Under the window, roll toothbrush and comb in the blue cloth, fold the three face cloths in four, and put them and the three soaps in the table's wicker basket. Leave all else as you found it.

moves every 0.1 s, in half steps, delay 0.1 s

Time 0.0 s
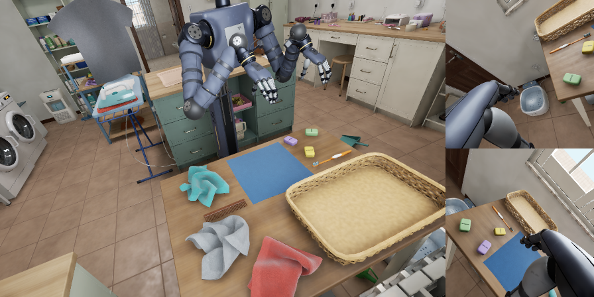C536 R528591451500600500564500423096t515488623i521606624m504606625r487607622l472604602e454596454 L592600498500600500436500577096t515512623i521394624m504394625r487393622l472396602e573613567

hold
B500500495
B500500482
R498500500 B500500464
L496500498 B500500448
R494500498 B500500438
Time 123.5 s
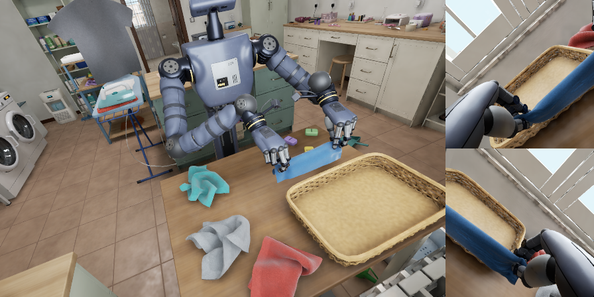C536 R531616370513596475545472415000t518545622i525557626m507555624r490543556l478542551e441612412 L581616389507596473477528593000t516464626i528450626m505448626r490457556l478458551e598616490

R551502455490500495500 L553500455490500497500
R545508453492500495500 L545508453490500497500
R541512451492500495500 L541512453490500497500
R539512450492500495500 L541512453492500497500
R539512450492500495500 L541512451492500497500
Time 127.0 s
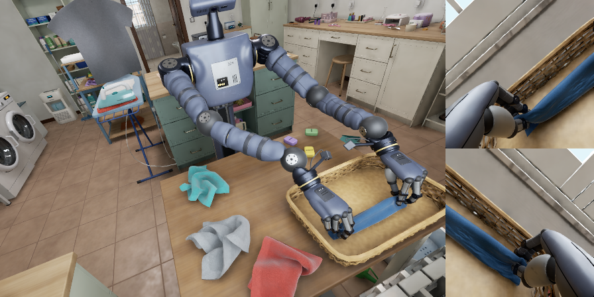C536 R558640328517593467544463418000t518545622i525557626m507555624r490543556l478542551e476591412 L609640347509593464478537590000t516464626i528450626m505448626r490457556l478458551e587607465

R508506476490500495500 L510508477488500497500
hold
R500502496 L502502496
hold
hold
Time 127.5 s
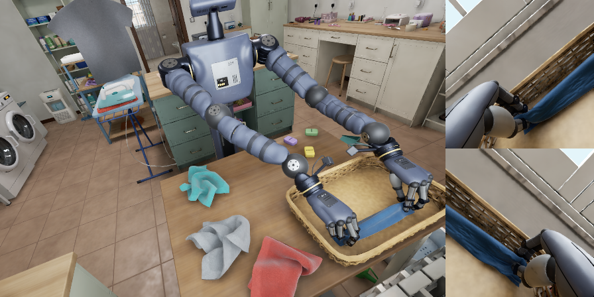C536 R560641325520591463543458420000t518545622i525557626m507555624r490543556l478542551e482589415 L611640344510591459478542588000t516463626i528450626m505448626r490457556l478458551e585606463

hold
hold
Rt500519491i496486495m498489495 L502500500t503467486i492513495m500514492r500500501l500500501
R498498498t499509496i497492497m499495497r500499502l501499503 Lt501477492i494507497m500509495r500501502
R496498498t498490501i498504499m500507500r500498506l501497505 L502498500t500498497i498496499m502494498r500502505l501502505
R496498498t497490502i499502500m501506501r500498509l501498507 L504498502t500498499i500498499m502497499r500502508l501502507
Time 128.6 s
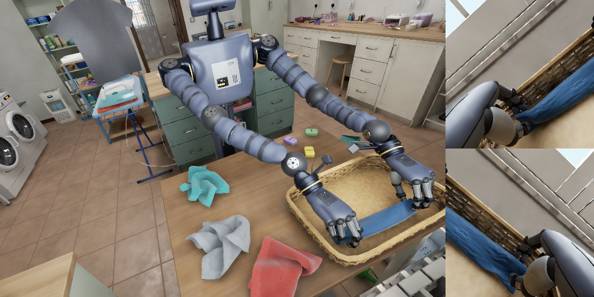C536 R559638325519591463543458420033t514521624i524569625m506569625r490540566l478539559e476588411 L611637345510591459478542588024t515472624i523433625m507434625r490460565l478461559e587607465

R495464512t500497500 L495464510t500509500i500493500m500491500
R493456518504500502500i500505500m500505500e460482473 L491458515504500500500m500492500
R488450523508500505500t501501500e458474471 L486452523510500503500
R486446527510500505500 L486446527512500503500
R484448527512500505500e467468478 L484446527512500503500
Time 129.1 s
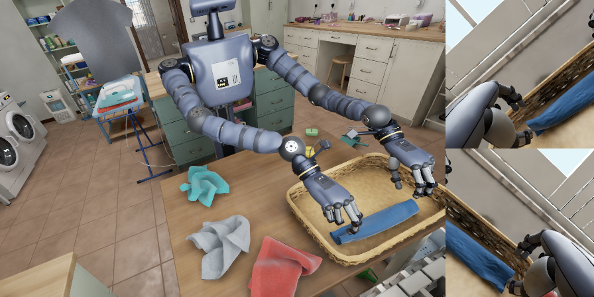C536 R556626330517593467543463418041t515518624i524574625m506574625r490540566l478539560e466584404 L609625350509593464478537590040t515481624i523426625m507426625r490460566l479461560e591606467

R478454527514500507500e467464480 L476456529514500503500
R470464528514500507500 L470464530514500503500
R466468532516498507500 L464468530516500505500
R464468530516498507500 L464468528516500505500
R466466530513500509500 L464468528516500503500
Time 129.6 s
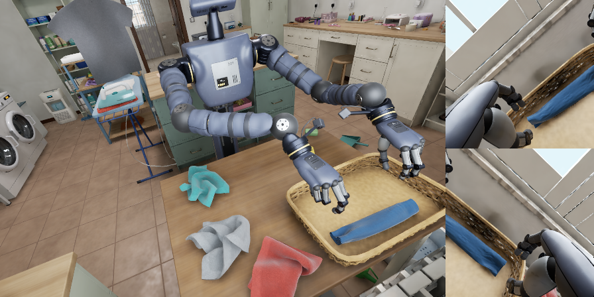C536 R548616338512597478546476414041t515519624i524574625m506574625r490540566l478539560e455577399 L600615358506597476476525594041t515481624i523426625m507425625r490460566l479461560e593603468

R470470528513500509500 L468472528516500503500
R481480517 L481480519
R494494506
R500500500502500500500
hold
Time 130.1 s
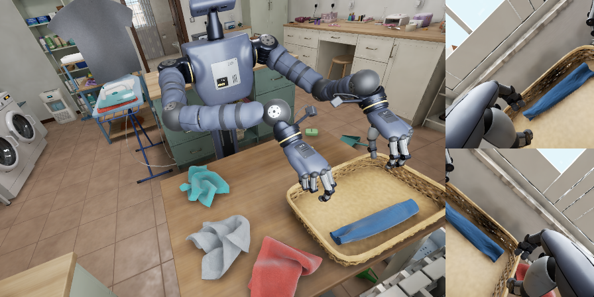C536 R544612343508598485546483413041t515519624i524574625m506574625r490540566l478539560e452574398 L596611363505598483476518595041t515481624i523426625m507425625r490460566l479461560e593602467

R500500500
Le504494500
R500492500e500490500 L498492500e504486500
R500480500e500476500 L500478500e502476500
R500464500e500464500 L500464500e500464500
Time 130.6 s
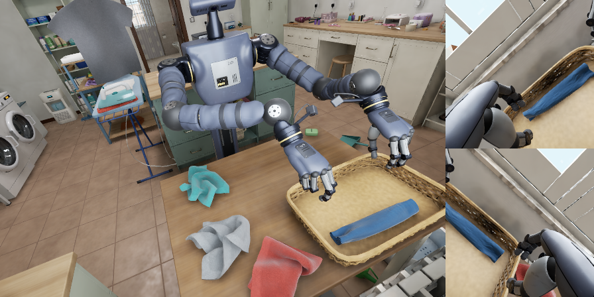C536 R544610342508599485546483413041t515519624i524574625m506574625r490540566l478539560e452572398 L596609362505598483476518595041t515481624i523426625m507425625r490460566l479461560e594599467

R498452502e500456500 L500452502e500454498
R498442502e500450500 L500442502e502448496
R500446500e500450500 L500446500e500450496
R500452500e502452500 L500452500e500454498
R500454500e500456500 L498456500e500456498
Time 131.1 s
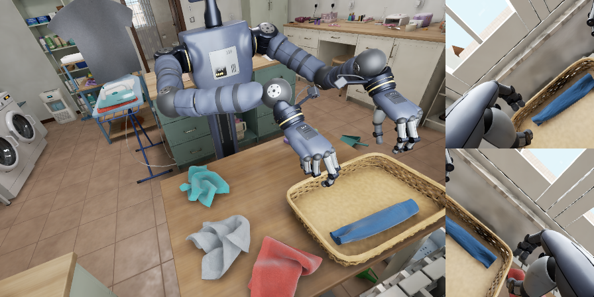C536 R544596343508599485546483413041t515519624i524574625m506574625r490540566l478539560e452559398 L596596362505598483476518595041t515481624i523426625m507425625r490460566l479461560e594586467

R500458500e500458500 L500458500e500458500
R500460500e500458500 L500460500e500458500
R500460500e500458500 L500460500e500458500
R500458500e500460500 L500460502e500458500
R500464500e500460500 L500464502e500460502
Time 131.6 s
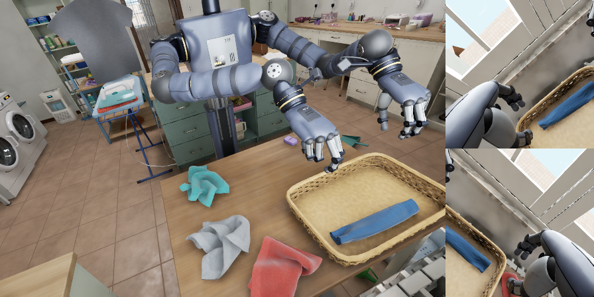C536 R544585342508599485546483413041t515519624i524574625m506574625r490540566l478539560e452548398 L596584362505598483476518595041t515481624i523426625m507425625r490460566l479461560e594575467

R500476502e500470500 L500476500e498470502
hold
hold
hold
hold
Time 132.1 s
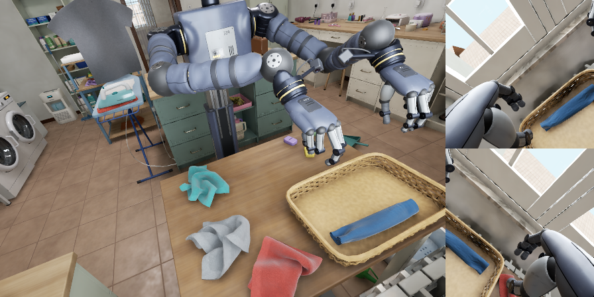C536 R544582343508599485546483413041t515519624i524574625m506574625r490540566l478539560e452544398 L596582362505598483476518595041t515481624i523426625m507425625r490460566l479461560e594571467

R500498500
R490500499 L495500512500504500500
R462508498504504502500 L487504541500514500500
R434516496506506502500 L480510567500522500500
R422516495506506502500 L475510579502526500500
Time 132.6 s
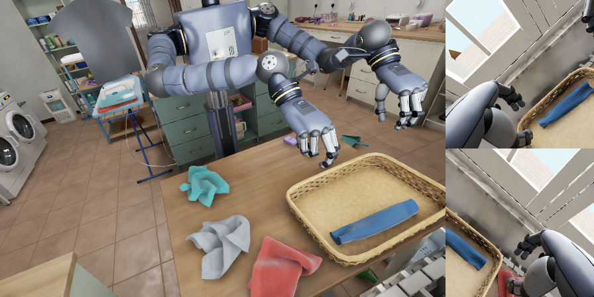C536 R537584342506599487545485412041t515519624i524574625m506574625r490540566l478539560e446546397 L594583370503598482484518597041t515481624i523426625m507425625r490460566l479461560e597574474

R422516497508504503500 L473510580502528500500
R424518495508504503500e438502498 L475510579500528502500
R424520493508506505500 L477512579500528502500
R424518495508506505500 L477512579502528502500
R424518495508506505500 L478510569502526500500
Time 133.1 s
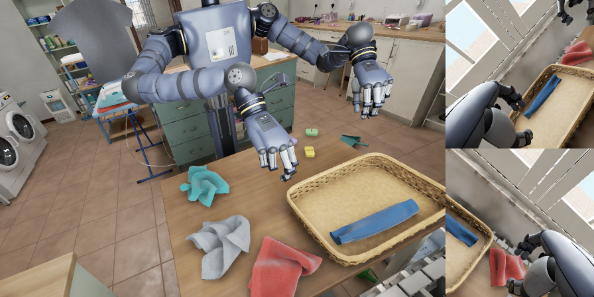C536 R516589341503600493540492409041t515519624i524574625m506574625r490540566l478539560e429547397 L587586391499598482509518598041t515481624i523426625m507425625r490460566l479461560e604579493

R424516495508506503500 L487504539
R424518495508506503500 L495502514
R422520493508506503500e445500510
R432516494506504502500e453496509
R462508496504502502500
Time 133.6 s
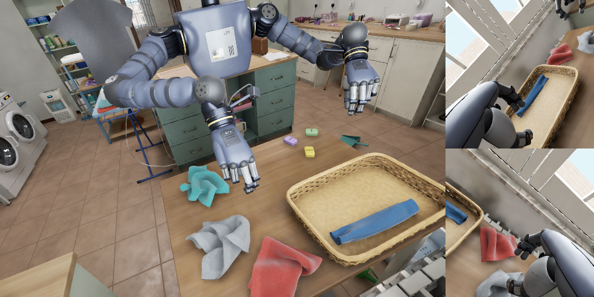C536 R496594339501600499536499407041t515519624i524574625m506574625r490540566l478539560e414548399 L585587396498598483515517597041t515481624i523426625m507425625r490460566l479461560e606579497

hold
hold
hold
R500500500
hold
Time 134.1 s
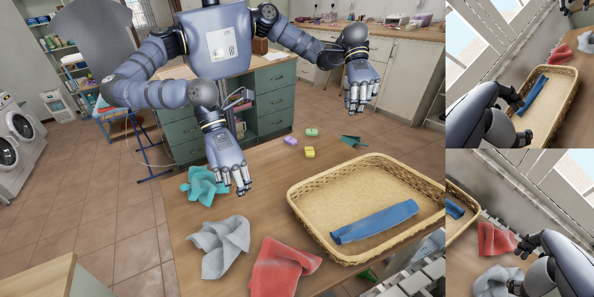C536 R495594339500600500536500407041t515519624i524574625m506574625r490540566l478539560e413548399 L585587396498598483515517597041t515481624i523426625m507425625r490460566l479461560e606579497

L498498500
hold
hold
R474508504496488498500 L493506512496510502500
R447516509494474496500 L489512521494520504500
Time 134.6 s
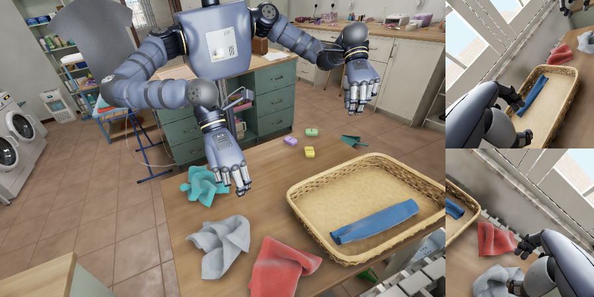C536 R493595340501600499539499408041t515519624i524574625m506574625r490540566l478539560e411548400 L585587397497598482518518597041t515481624i523426625m507425625r490460566l479461560e606580498

R433520512494468496500 L484514527492524503500
R433516512494468494500 L484512527490524503500
R435518512494470494500 L488514527492524503500
R439520510494470494500 L488514525492524505500
R439520510494468496500 L488514525492522505500
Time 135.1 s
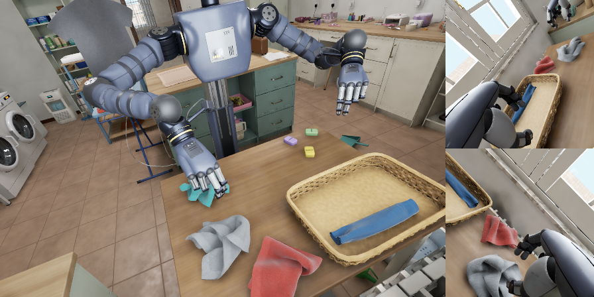C536 R476600342506600494563491423041t515519624i524574625m506574625r490540566l478539560e391550410 L581590404489596476538527589041t515481624i523426625m507425625r490460566l479461560e607581508

R437520510494468496500 L486514525492522503500
R435520510494468494500 L486514525492524503500
R435520510494470494500 L488514523492522503500
R435520510494470496500 L493510514494514502500
R441520508496470496500
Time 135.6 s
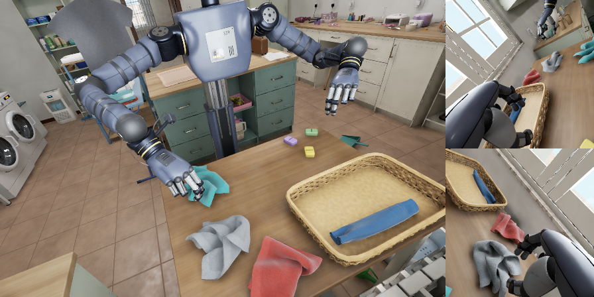C536 R459605345513599491582484445041t515519624i524574625m506574625r490540566l478539560e379550419 L577594409481594471553534578041t515481624i523426625m507425625r490460566l479461560e606583515

R466512504496480496500 L500500500
R488504501
hold
hold
hold
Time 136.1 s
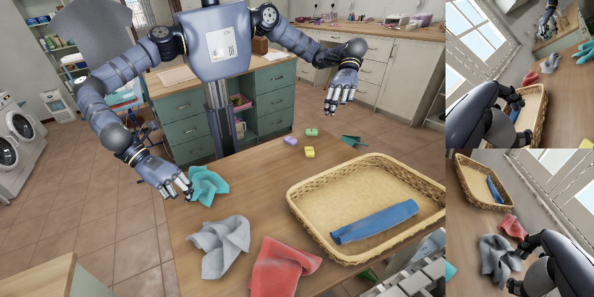C536 R455606345516598491586482452041t515519624i524574625m506574625r490540566l478539560e377550421 L578594409481594471553534578041t515481624i523426625m507425625r490460566l479461560e606583515

hold
R485510517500490494500t500503500i500499500m500499500 L496506506498510504500
R468520532499480488500t500507499i500497499m500497499r500500498l501500498 L493512514496520506500
R459524537495476484500t500502500i500499500m500499500r500501500l501500500 L491514517493522508500
R462524536495474482500t500506500i500497500m500496500r500501499l500500499e480508527 L489514517493522508500
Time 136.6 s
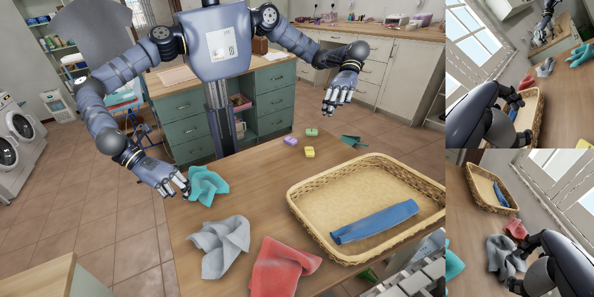C536 R450610351524597492589475463034t515523623i524572625m506572625r490540565l479539559e374552426 L576596411474592471560539570041t515481624i523426625m507425625r490460566l479461560e605584516

R462526536497474484500t500499500i500500501m500500501r500500501l500500501 L491514515493524508500
R464524534497476484500t500504500i500498500m500497500r500500499l500500499 L493514514493524508500
R464524534497476482500t500497501i500501500m500501500r500500501l500500501 L493516516494524506500
R462524536495474482500r500500501 L491516515496524506500
R462526536495474484500i500501500 L489514515495524508500
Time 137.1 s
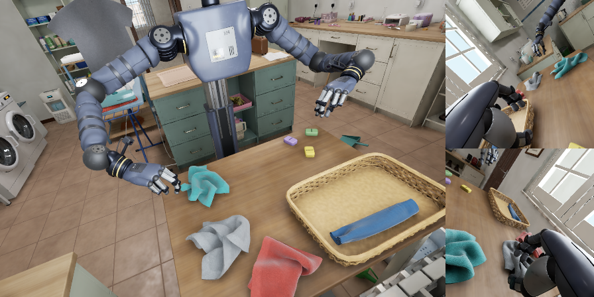C536 R440616361541591496590459485034t515523624i524572625m506571625r490540566l478539559e371555431 L573600416463589473571546553041t515481624i523426625m507425625r490460566l479461560e603587515

R464526536497476484500t500499500i500499500e503528510 L491512513493522508500
R464526534497476484500e507536510 L495508510496514504500
R466526536497474484500m500499500e514542507 L498504504
R476534535499476482500e524552504
R486544535503478480500e534562500 L500500500
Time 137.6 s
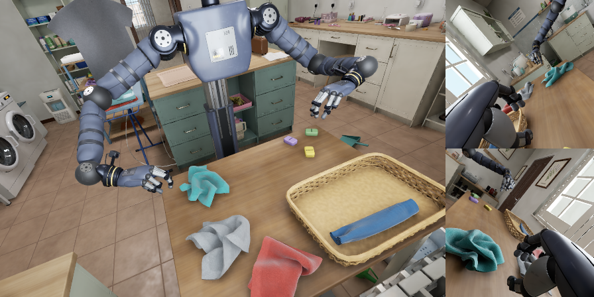C536 R432623370555583503583445506034t515522624i524571625m506571625r490540566l478539560e373565433 L572601418457586474574550544041t515481624i523426625m507425625r490460566l479461560e601588514

R490550533503480480500e544568497
R492550532503480482500e553564491
R492552534505478482500
R492546532505480482500
R497528520503488490500
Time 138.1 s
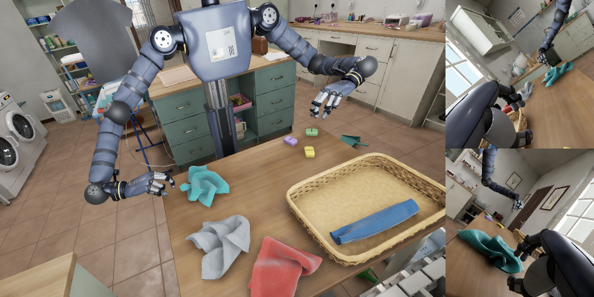C536 R429636380568572517569430518034t515522624i524571625m506571625r490540566l478539560e387581430 L572601418457587474574550544041t515481624i523426625m507425625r490460566l479461560e602588514

hold
hold
hold
hold
hold
L502500500
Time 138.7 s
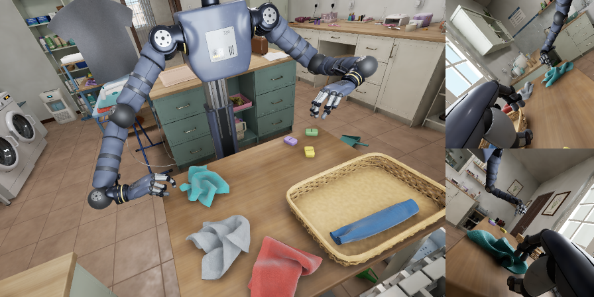C536 R429637381568571519568429519034t515522624i524571625m506571625r490540566l478539560e389581429 L572601418457587474574550544041t515481624i523426625m507425625r490460566l479461560e601588513

hold
hold
hold
R512504505t500503500m500499500
R523510512t500510498i500496499m500496499r500500498l501500498
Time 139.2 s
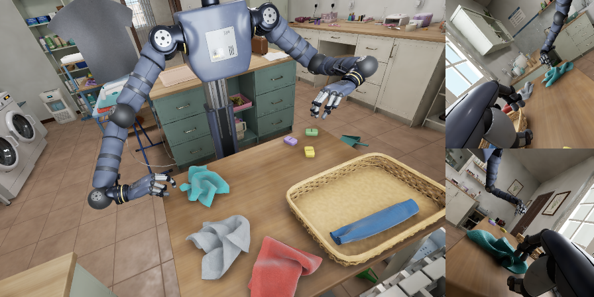C536 R430637381568571519568430519033t515522624i524571625m506571625r490540566l478539560e389581429 L572601418457587474574550544041t515481624i523426625m507425625r490460566l479461560e602588514

R527510516t500505500i500496500m500496500r500499500l501500500
R527508514r500500501 L500500500
R527506512t500501500i500500501m500499500r500500501
R529504512t501512497i499495499m500494498r500501498l500500498
R529500510t500503500i500499500m500499500r500500499l500500499
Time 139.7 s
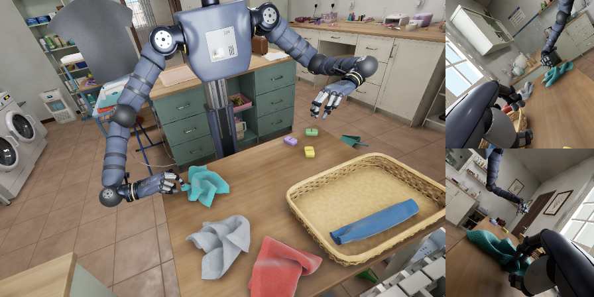C536 R438639384568571519568430519020t516531623i523567625m506566624r490540566l479539559e387583433 L572601418457587474574550544041t515481624i523426625m507425625r490460566l479461560e602588513

R527500510t499496501r500500501l500500501
R518500507t499492502r500500501l500500501
Rr500500501
hold
Rt500504500i500496500m500497500
R500500500t501506499i500499500m500499500
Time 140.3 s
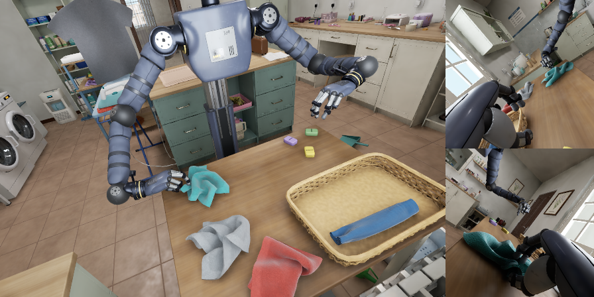C536 R442639386568571519568430519024t515527625i524566625m506566625r490540566l479539559e386584435 L572601418457587474574550544041t515481624i523426625m507425625r490460566l479461560e602588513

Rt501513497i499495499m500495499r500500498l500500498
Rt500503499i500499500m500499500r500500499l501500500
Rt500507498i500495499m500496499r500500498l500500499
Rt499498502i501497501m500497501r500500501l500500501
Ri500497501m500496501
